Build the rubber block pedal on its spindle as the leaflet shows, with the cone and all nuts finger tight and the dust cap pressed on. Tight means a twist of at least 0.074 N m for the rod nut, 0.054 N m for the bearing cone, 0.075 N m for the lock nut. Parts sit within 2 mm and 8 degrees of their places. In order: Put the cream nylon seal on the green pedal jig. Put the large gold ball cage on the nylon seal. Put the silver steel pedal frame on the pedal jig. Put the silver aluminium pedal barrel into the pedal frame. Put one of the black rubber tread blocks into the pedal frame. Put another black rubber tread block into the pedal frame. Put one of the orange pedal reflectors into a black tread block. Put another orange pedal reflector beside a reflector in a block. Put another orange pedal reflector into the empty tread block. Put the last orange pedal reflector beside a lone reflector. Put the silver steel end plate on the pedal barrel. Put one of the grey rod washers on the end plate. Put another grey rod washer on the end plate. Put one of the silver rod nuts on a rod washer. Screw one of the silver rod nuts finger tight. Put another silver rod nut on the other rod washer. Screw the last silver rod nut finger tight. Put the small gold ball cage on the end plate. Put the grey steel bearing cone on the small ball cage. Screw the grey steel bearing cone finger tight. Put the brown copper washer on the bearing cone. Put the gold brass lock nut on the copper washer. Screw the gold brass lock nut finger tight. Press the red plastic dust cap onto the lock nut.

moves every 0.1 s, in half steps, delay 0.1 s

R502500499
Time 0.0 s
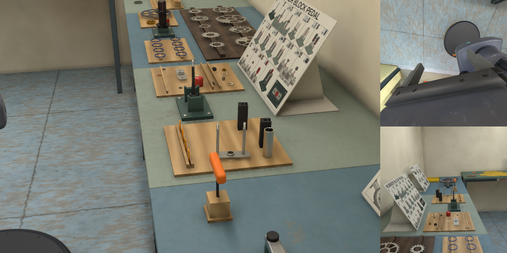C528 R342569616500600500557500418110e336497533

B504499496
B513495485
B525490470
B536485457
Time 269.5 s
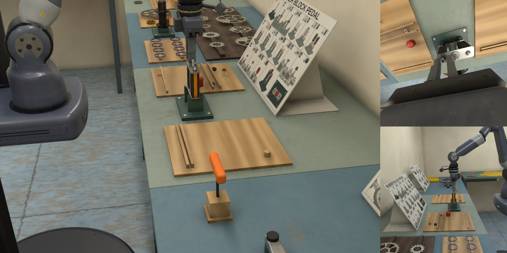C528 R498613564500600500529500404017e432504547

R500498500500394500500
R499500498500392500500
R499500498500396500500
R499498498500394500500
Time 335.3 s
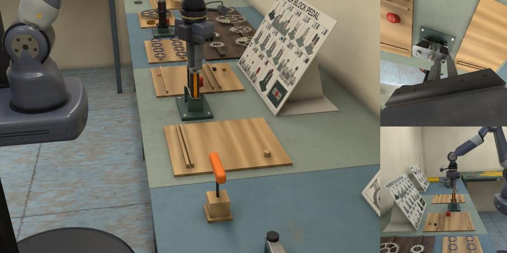C528 R501613549500600500575500433017e434504541

R498498501500396500500
R500500500500394500500
R499500498500394500500
R499500498500396500500
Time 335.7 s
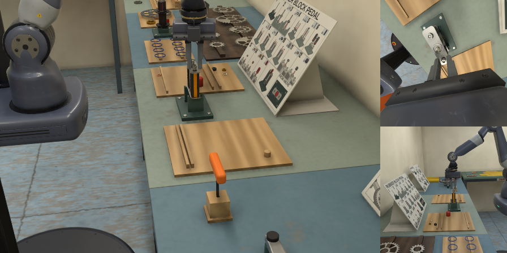C528 R501613550500600500600500508017e434504541

R500498500500396500500
R500498500500398500500
R499500498500416500500
R498500497500440500500
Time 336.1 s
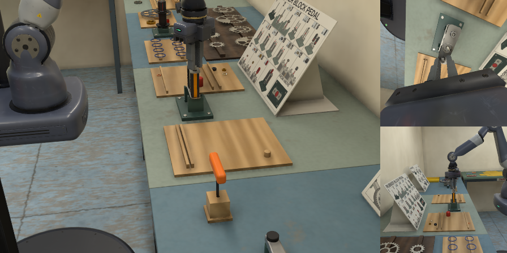C528 R501613550500600500565500576017e434504541

R499500498500468500500
hold
hold
hold
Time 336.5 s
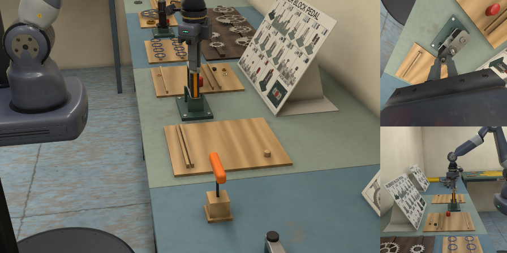C528 R501614549500600500540501592017e434505541

R497498499502500499496
hold
R499498498500500500496
hold
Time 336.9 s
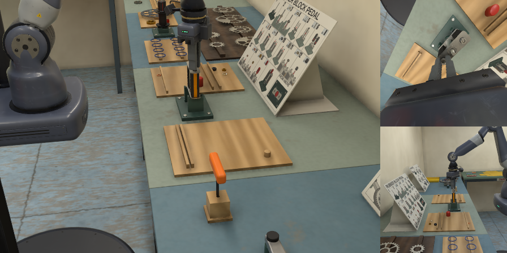C528 R501613550500600500540500592013e433504541

R499500498500500500497
hold
hold
hold
hold
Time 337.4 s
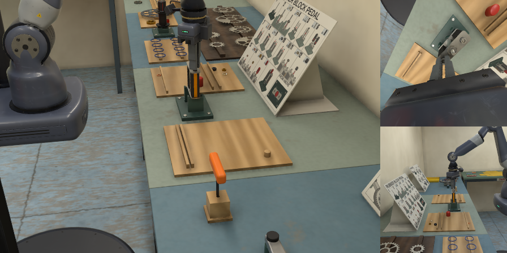C528 R501613549500600500540500592009e433504541

hold
R500500500500512500500
R500500500500534500500
R500500500500560500500
R500500500500586500500
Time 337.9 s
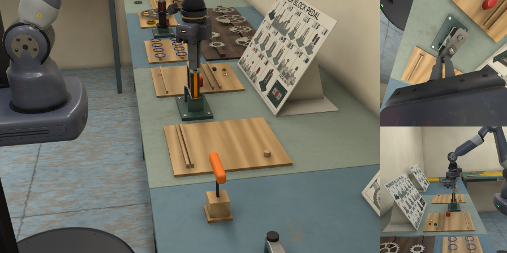C528 R501613549500600500556500583009e434504541

R500500500500600500500
R500500500500606500500
R500500500500606500500
R500498500500604500500
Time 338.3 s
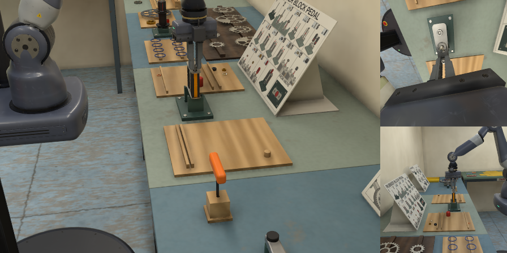C528 R501614549500600500598500522009e434504541

R499498498500606500500
R497498499500606500500
R497498499500606500500
R500498500500606500500
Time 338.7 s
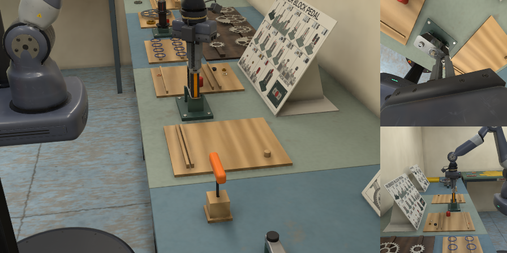C528 R501614550500600500584500445009e434504541

R500498500500606500500
R500498500500608500500
R499498498500606500500
R497500499500604500500
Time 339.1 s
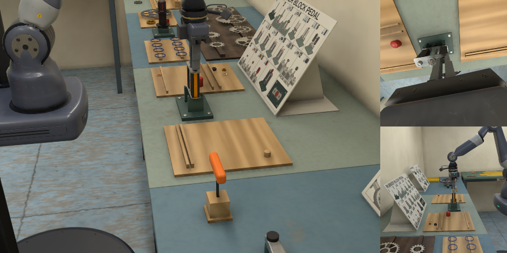C528 R501614550500600500518500402009e434505541

R497500499500606500500
R497498499500606500500
R497498499500604500500
R497500499500606500500
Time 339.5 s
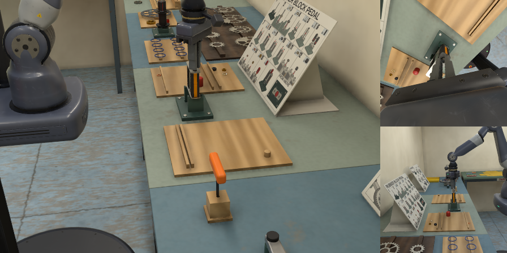C528 R501614550500600500442500419009e434504541

R500500500500608500500
R500500500500606500500
R499498498500604500500
R499498498502604499500
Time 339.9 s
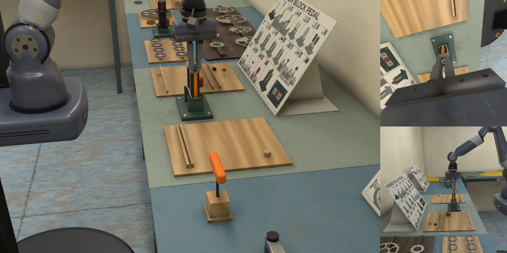C528 R501614550500600500401500486009e434505541

R499498498500606500500
R499498498500606500500
R500498500499592498500
R499498498499572498500
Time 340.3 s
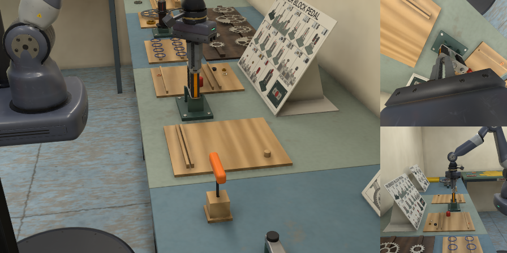C528 R501614549500600500421500561009e434504541

R499498498500546500500
R499498498500520500500
hold
hold
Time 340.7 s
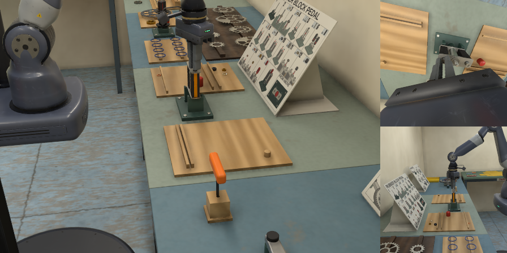C528 R501614549500600500441500581009e434504541

hold
hold
R499498498500500500508
hold
hold
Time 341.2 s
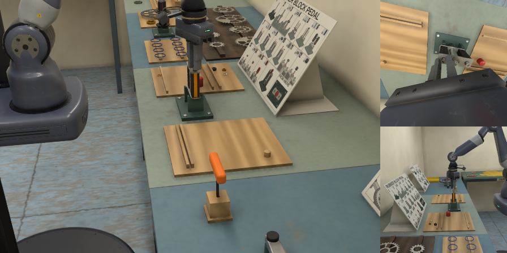C528 R501614549500600500441500581017e434504541

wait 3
R498500501500496500500
R497500499500478500500
R499500498500454500500
R499498498500426500500
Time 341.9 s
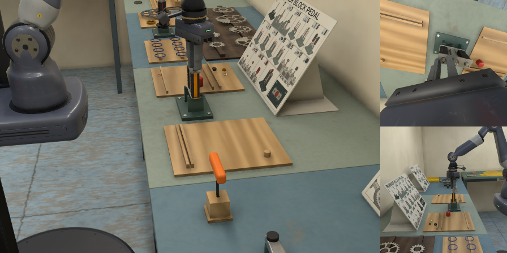C528 R501614550500600500438500579017e433504541

R500496500500404500500
R500498500500398500500
R500500500500396500500
R499500498500396500500
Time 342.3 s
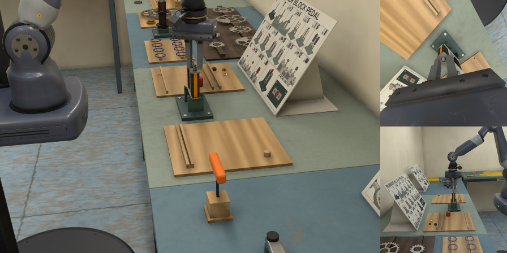C528 R501613550500600500402500520017e433504541

R497498499500396500500
R499498498501394502500
R500500500501392502500
R500500500500394500500
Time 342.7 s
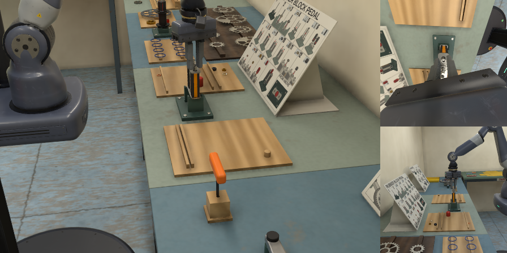C528 R501613550500600500412500453017e434504541

R499500498500394500500
R499500498500396500500
R499500498500396500500
R499498498500394500500
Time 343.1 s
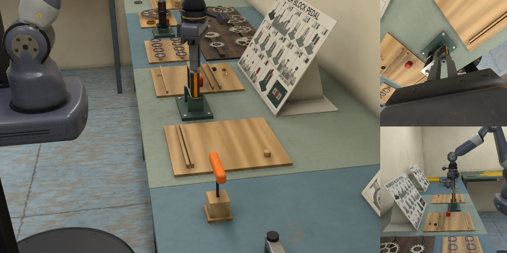C528 R501614549500600500483500401017e434505541

R498498497500394500500
R499498498500394500500
R497500499500396500500
R498500501500394500500
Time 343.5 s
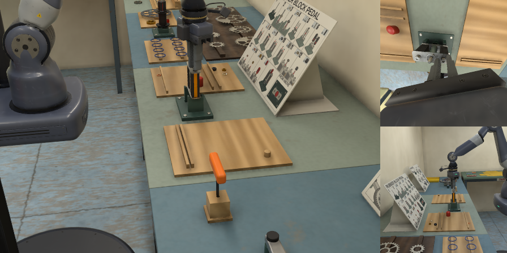C528 R501613549500600500552500414017e434504541

R500498500500396500500
R499498498500394500500
R499498498500394500500
R497498499500394500500
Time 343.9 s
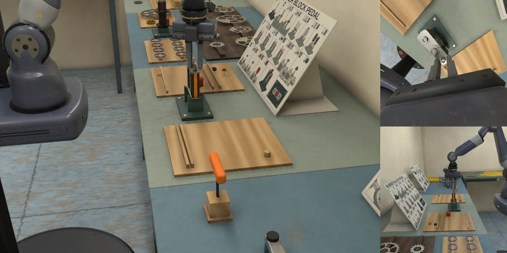C528 R501613549500600500599500487017e434504541

R497498499500394500500
R497500499500394500500
R497500499500398500500
R500500500500418500500
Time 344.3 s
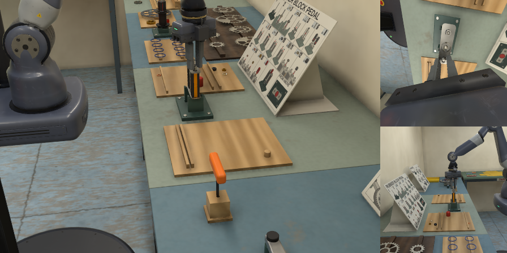C528 R501613549500600500577500563017e433504541

R500498500500442500500
R499500498500468500500
hold
hold
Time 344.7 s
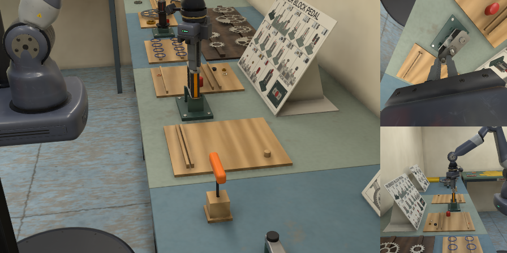C528 R501613550500600500541501591017e434504541

hold
hold
R499498498502500499496
hold
R498498501500500500496
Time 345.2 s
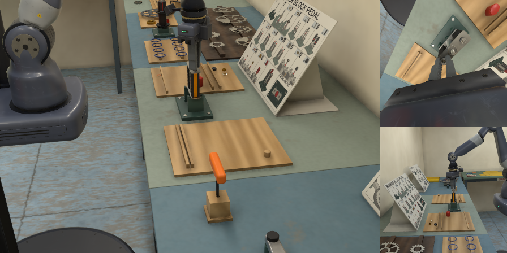C528 R501613549500600500540500591013e433504541

hold
R499500498500500500497
R499500498
hold
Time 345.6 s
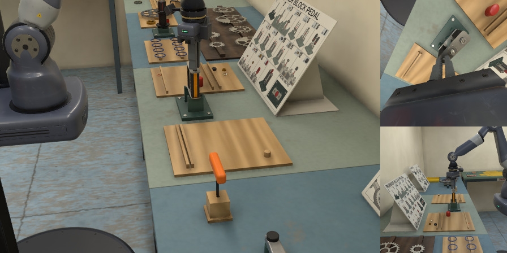C528 R501613550500600500540500591009e433504541

hold
hold
hold
R499500498500510500500
R500500500500530500500
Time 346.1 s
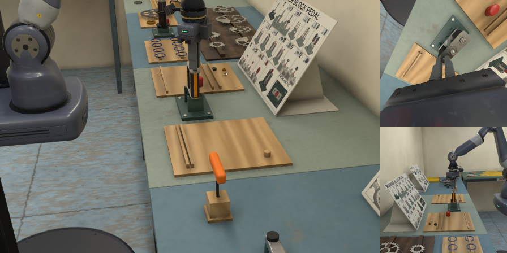C528 R501613550500600500540500591009e433504541

R502500499500556500500
R502500499500580500500
R499500498500594500500
R499500498500598500500
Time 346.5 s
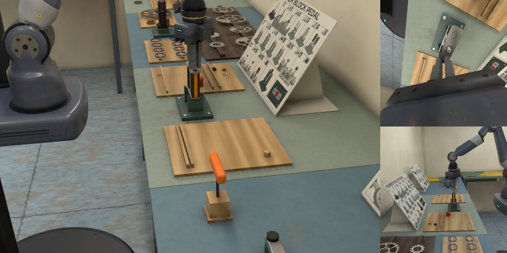C528 R501613550500600500573500568009e434504541

R499500498500596500500
R499500498500596500500
R499500498500598500500
R499498498500598500500
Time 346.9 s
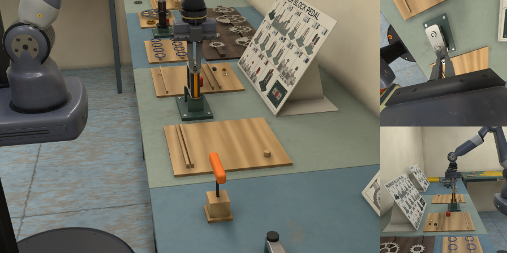C528 R501613550500600500600500501009e434504541

R499498498500598500500
R499498498500600500500
R499498498500600500500
R499498498500598500500
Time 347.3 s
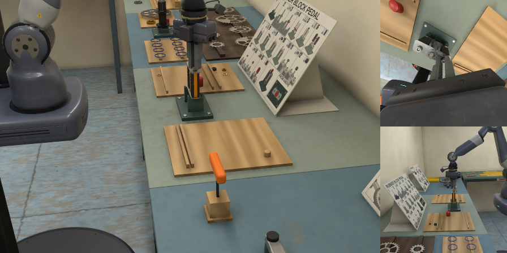C528 R501613549500600500580500440009e434504541

R500498500500586500500
R500498500500568500500
R498498501500542500500
R498498501500516500500
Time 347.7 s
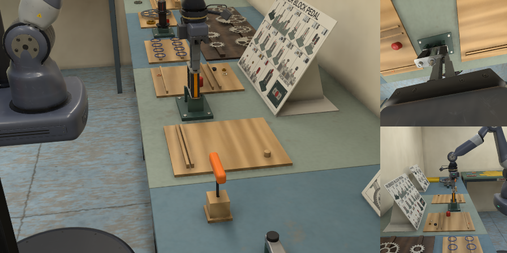C528 R501613549500600500518500402009e434504541

R500498500500504500500
hold
hold
hold
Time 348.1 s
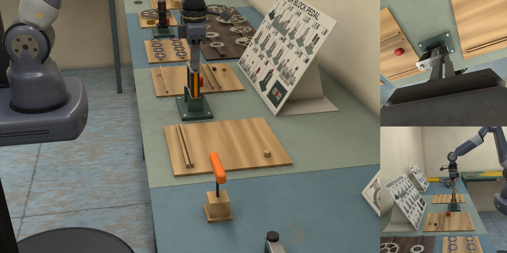C528 R501613550500600500510500401009e434505541

R497500499500520500500
R497500499500544500500
R497498499500568500500
R500498500500588500500
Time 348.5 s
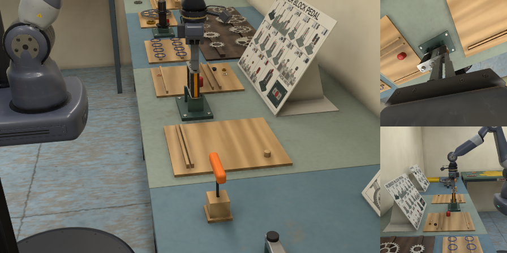C528 R501613550500600500494500400009e434504541

R500498500502596499500
R500498500502598499500
R497500499500598500500
R498500501500598500500
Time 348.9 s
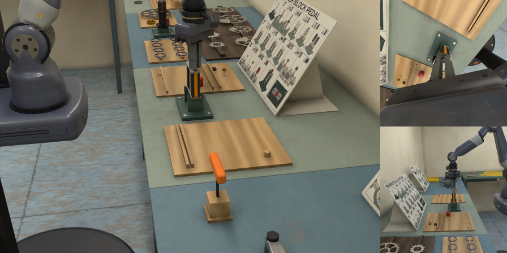C528 R501613550500600500431500428009e434504541

R498500501500600500500
R498500501500600500500
R498500501502598499500
R498500501502596499500
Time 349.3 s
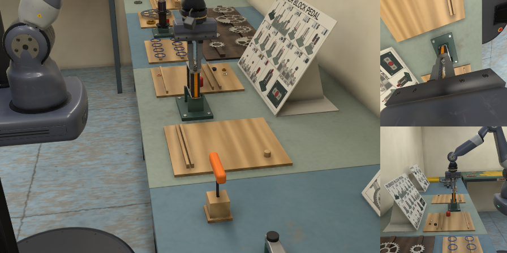C528 R501614549500600500400500495009e434504541

R497498499500598500500
R499498498500596500500
R500498500500576500500
R500498500500556500500
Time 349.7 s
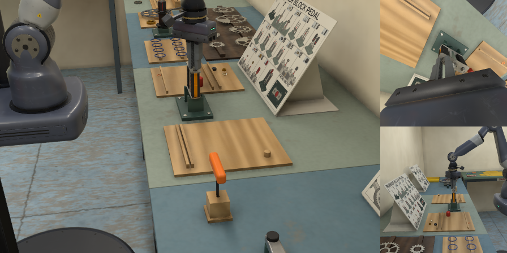C528 R501614549500600500422500562009e434504541

R497498499500530500500
hold
hold
hold
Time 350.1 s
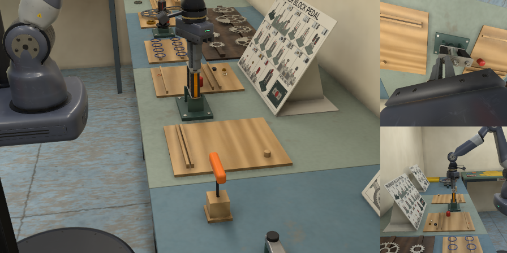C528 R501614550500600500441500581009e434504541

hold
R499498498502500499508
hold
R500500500500500500500
R500500500
hold
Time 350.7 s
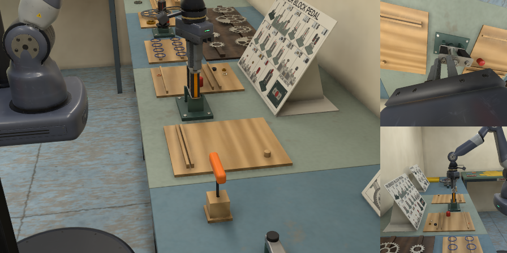C528 R501613549500600500441500581017e433504541

hold
R497500499500496500500
R497500499500478500500
R500498500500454500500
R500498500500428500500
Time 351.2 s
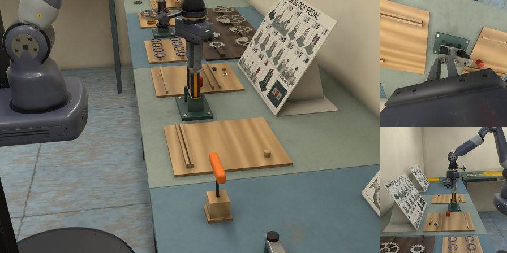C528 R501614550500600500435500576017e434504541

R499500498500406500500
R499500498500396500500
R499498498500394500500
R499498498500394500500
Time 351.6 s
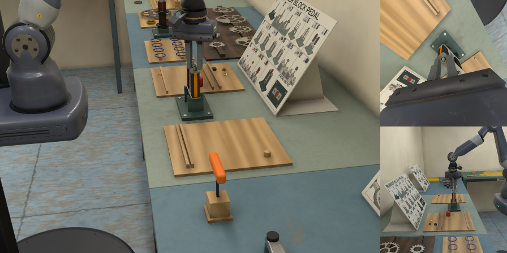C528 R501614550500600500402500521017e434504541

R499500498500394500500
R499500498500394500500
R497500499500394500500
R497498499500394500500
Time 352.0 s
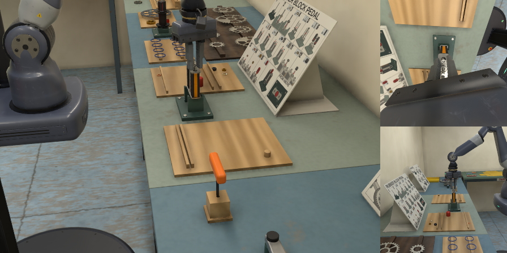C528 R501614549500600500418500443017e434504541

R500498500500394500500
R500498500500396500500
R499500498500394500500
R499500498500396500500
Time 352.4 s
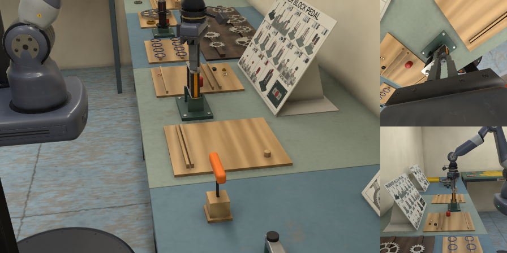C528 R501614550500600500484500401017e433504541

R499500498500394500500
R499498498500394500500
R499498498500396500500
R499498498500396500500
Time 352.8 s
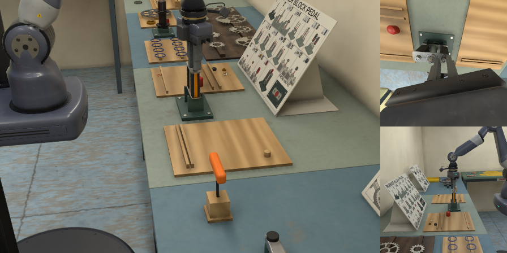C528 R501614549500600500560500420017e433504541

R499498498500394500500
R499498498500394500500
R499500498500394500500
R499500498500396500500
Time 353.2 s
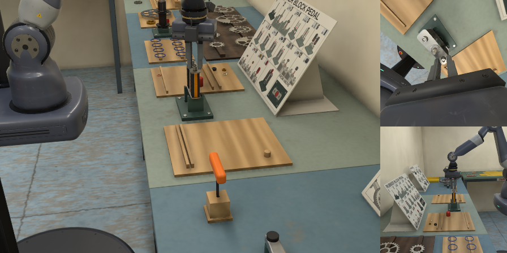C528 R501613549500600500599500488017e434504541

R500500500499396498500
R500498500499394498500
R499498498500396500500
R499500498500416500500
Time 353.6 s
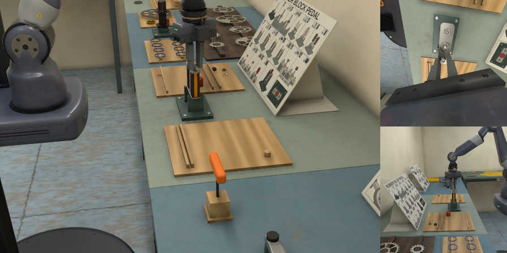C528 R501613549500600500578500563017e434504541

R497500499500440500500
R498500501500468500500
hold
hold
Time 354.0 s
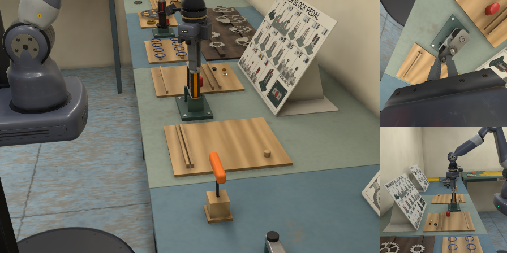C528 R501614549500600500540500591017e434504541

R499498498
hold
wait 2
R499500498500500500496
hold
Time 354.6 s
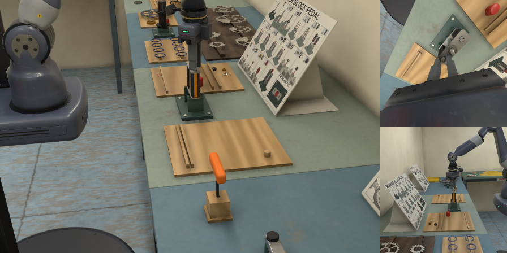C528 R501613549500600500540500591017e434504541

R499500498500500500496
R497498499500500500496
R497498499500500500497
hold
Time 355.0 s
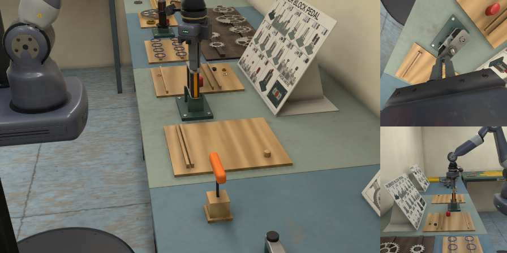C528 R501614549500600500540500591009e434504541

hold
R500498500500500500497
hold
hold
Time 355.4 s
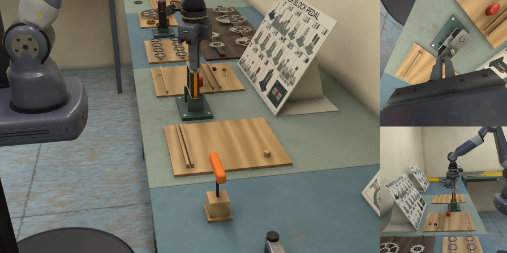C528 R501614549500600500540500591009e434504541

R499498498500510500500
R499498498500528500500
R499498498502552499500
R499498498502576499500
